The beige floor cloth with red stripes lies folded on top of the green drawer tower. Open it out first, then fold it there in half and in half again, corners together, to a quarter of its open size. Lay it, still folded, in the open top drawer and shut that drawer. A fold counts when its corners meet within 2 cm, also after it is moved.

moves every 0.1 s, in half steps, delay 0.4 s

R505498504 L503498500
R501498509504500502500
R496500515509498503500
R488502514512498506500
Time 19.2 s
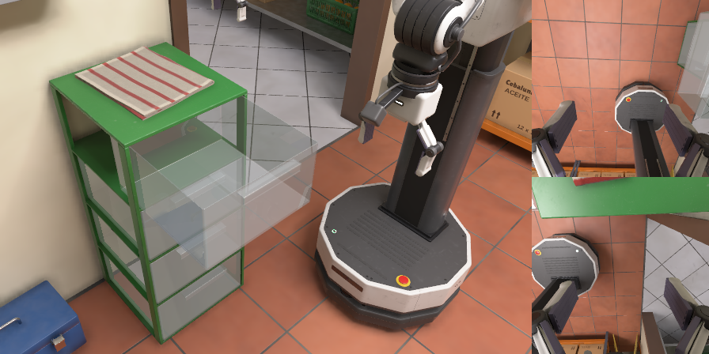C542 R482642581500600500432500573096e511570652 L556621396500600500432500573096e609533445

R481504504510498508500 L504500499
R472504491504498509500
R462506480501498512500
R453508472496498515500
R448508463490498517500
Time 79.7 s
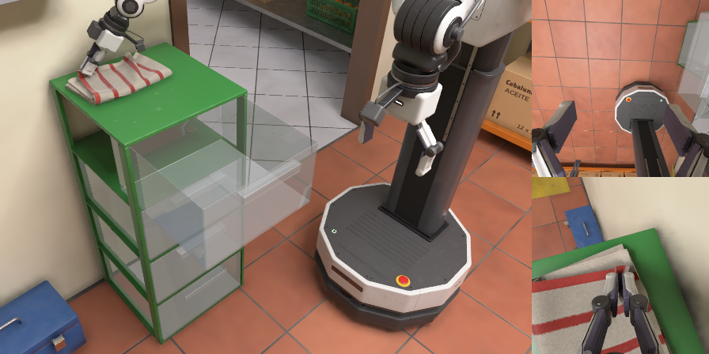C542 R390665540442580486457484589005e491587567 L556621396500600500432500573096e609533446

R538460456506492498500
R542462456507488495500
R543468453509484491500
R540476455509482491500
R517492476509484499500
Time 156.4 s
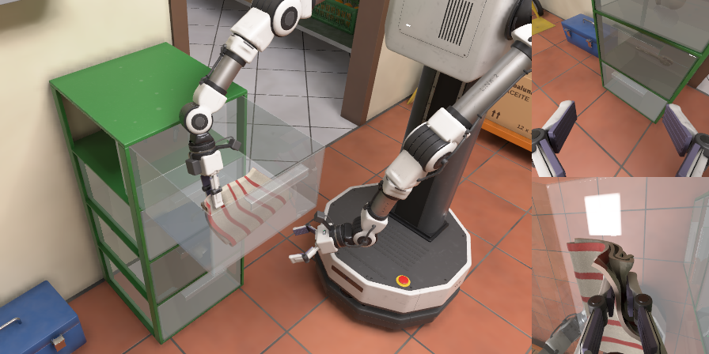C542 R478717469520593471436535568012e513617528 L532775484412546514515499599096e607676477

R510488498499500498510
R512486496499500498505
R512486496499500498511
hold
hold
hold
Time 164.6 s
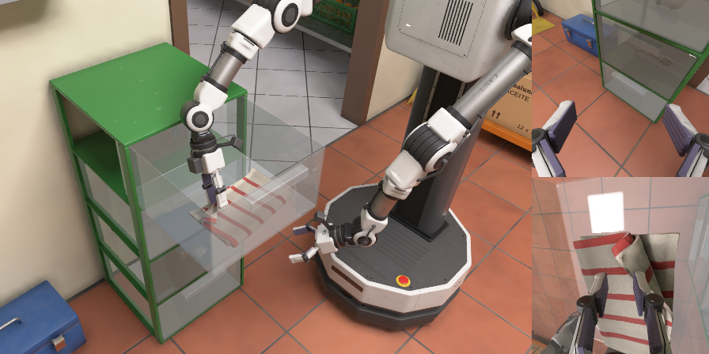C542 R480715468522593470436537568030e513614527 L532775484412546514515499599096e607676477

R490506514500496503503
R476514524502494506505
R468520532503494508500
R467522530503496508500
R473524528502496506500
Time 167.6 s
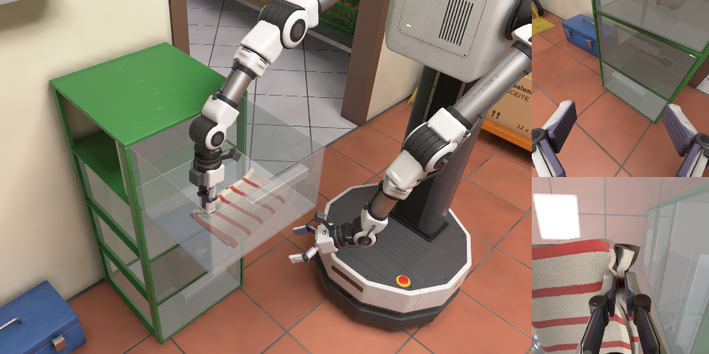C542 R473725473496600491426503568010e518622524 L532775484412545514515499599096e607676477

R504496502
hold
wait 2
R504490502497500500500
R506482501494500495500
R508480497491500491500
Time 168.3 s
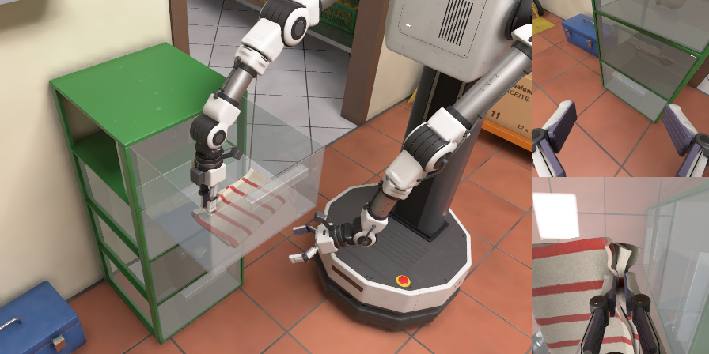C542 R474724473497600491426503568009e518621523 L532775484412546514515499599096e607676477

R511484495490500490500
R513494494490500490500
R514500492490500490500
R513506494491500491500
R509508496493500493500
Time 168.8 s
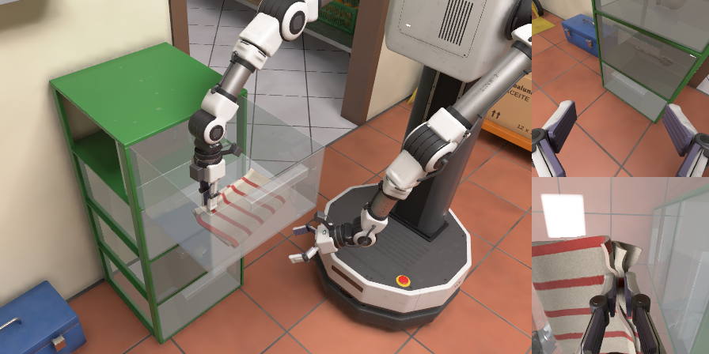C542 R475721472501599487427509567009e517617524 L532775484412545514515499599096e607676477

R507508500
R506508501
R504504502499500498500
hold
R503498500500500500500
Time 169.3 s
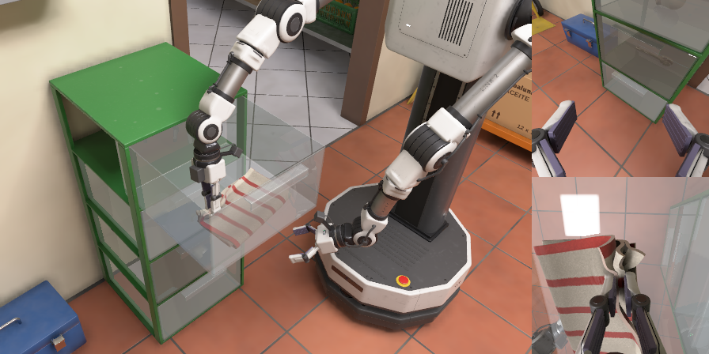C542 R477723470509598480428520566009e516620525 L532775484412546514515499599096e607676477

hold
hold
hold
R504504502499500498500
R502510503495500496500
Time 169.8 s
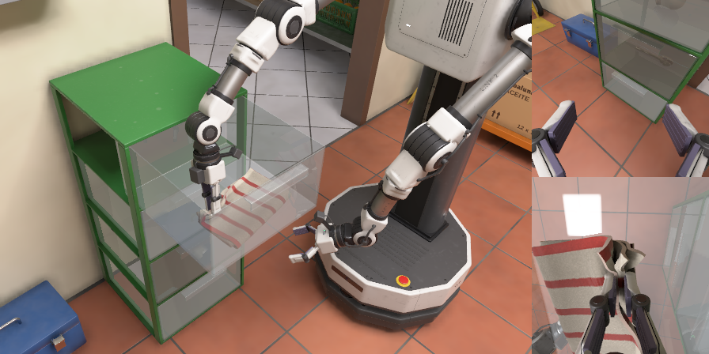C542 R477724470509597480428521566009e516621525 L532775484412546514515499599096e607676477

R501512504490500490500
R500508503484500484510
R502504503482500481507
R506502501483500483510
R508498497489500488500
R512496496495500496518
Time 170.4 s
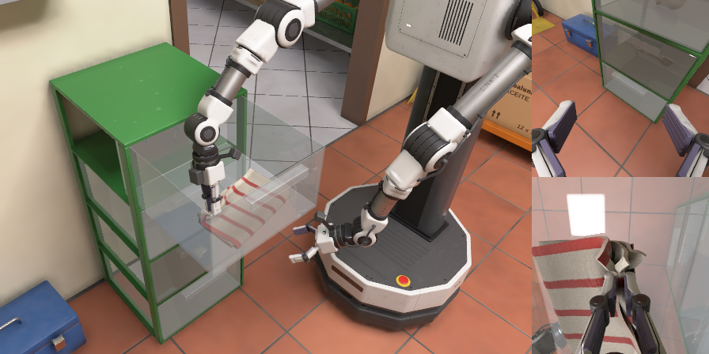C542 R477725471514596476429527565010e515626528 L532774484412545514515499599096e607676477

R513492494
R513492494500500500511
R513494494
R511496495501500502500
R511498495510500510500
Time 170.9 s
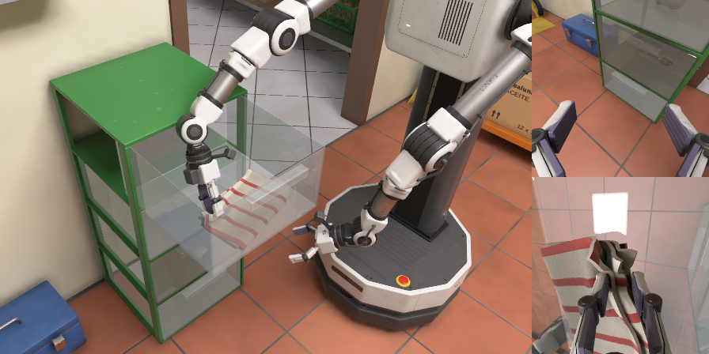C542 R477726470524591466433540562034e513630531 L532775484412546514515499599096e607676477

R510502498519500521500
R509502496524500527500
R508502497524500527500
R507500500514500517500
R504498502506500508500
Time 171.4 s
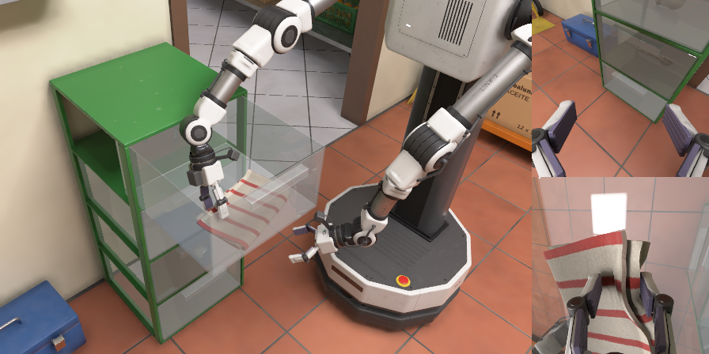C542 R480725468520594471431535564045e516626527 L532775484412546514515499599096e607676477

hold
hold
hold
R504494499507500507495
R506492498512500514490
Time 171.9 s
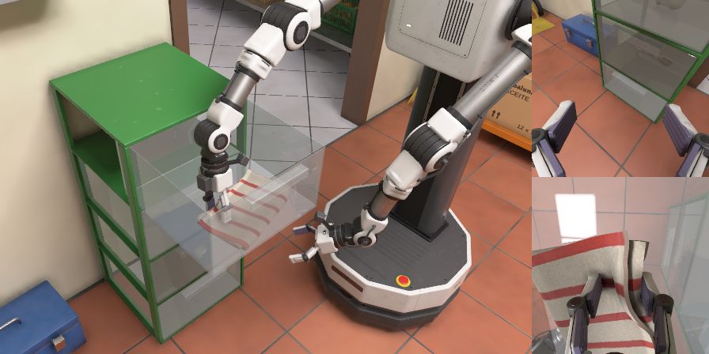C542 R481726467505598483427515567045e519623522 L532775484412545514515499599096e607676477

R509492496511500512500
R511494495507500507490
R509496496
R509498496501500502490
R509498496500500500490
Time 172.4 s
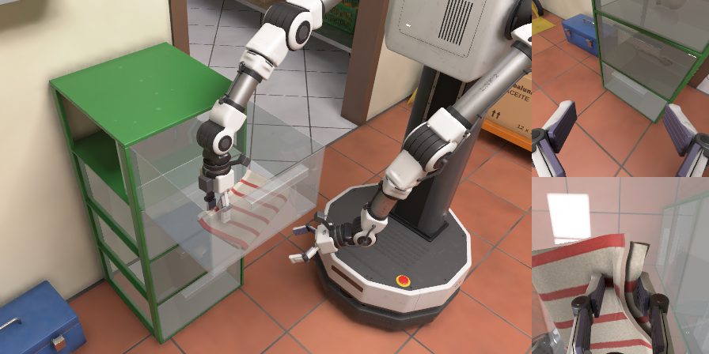C542 R481725467500599488427508567036e522622520 L532775484412546514515499599096e607676477

R511496495500500500491
R509496496500500500492
R508496497500500500494
R504494499500500500494
R504492499500500500495
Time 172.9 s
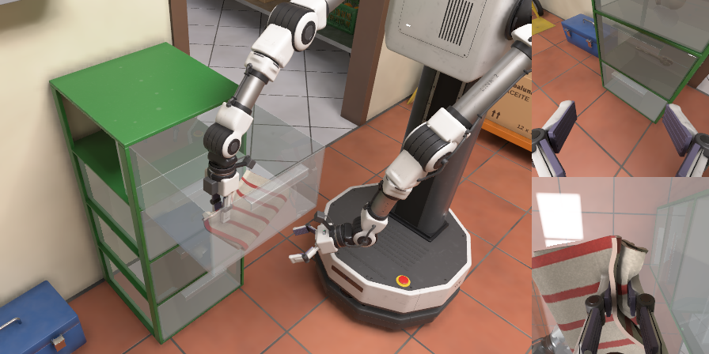C542 R483725465498600491427505568014e523622519 L532775484412546514515499599096e607676477

R503492500498500501495
R504496502498500501495
R502498503500500500500
hold
hold
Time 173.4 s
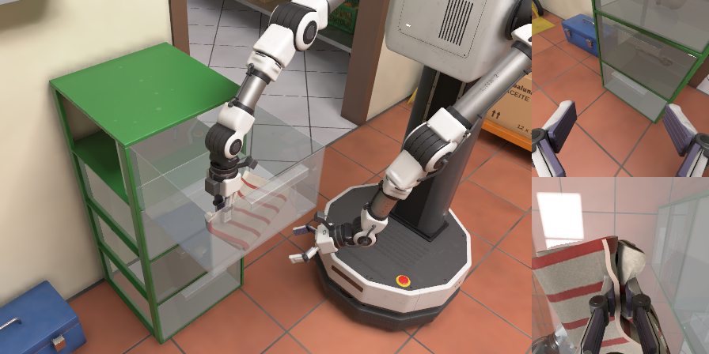C542 R484724464498600491427505568010e524621518 L532775484412546514515499599096e607676477

hold
R499500506500500500512
R496500508501500502526
R494500512502500503500
R492498513503500505519
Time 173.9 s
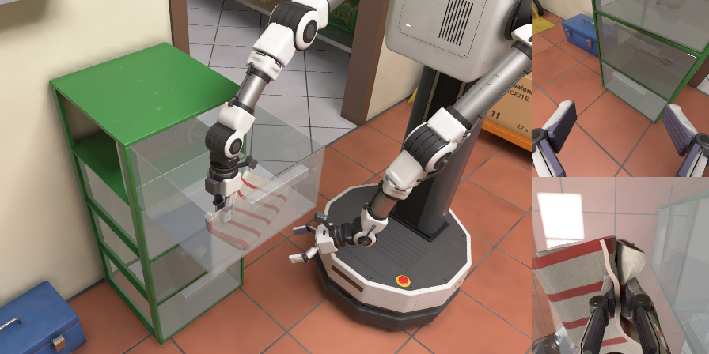C542 R484724464498600490426505568010e524621518 L532775484412546514515499599096e607676477

R492498513505500507500
R491498511503500505509
R494494509502500503500
R496488508500500500492
R497478507497500495500
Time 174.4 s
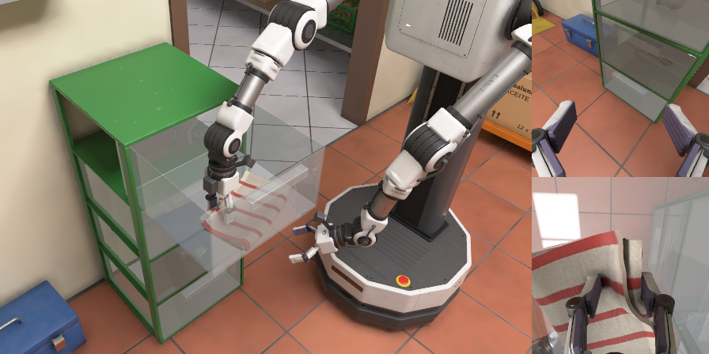C542 R481725466495600493426501568050e523621519 L532775484412545514515499599096e607676477

R496472508491500491490
R493470507489500488492
R493474507487500485500
R498482504490500490500
R502492503495500496500
